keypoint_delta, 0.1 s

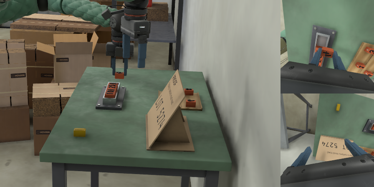R -7 346 1367, 0 100 0, -39 0 92, 110. L -65 529 1852, 1 100 0, 100 -1 -3, 36. Camera 625, 1 32 95, 100 -4 0

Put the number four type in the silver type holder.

R500500500500500500500500500 L479508507489500501509499500
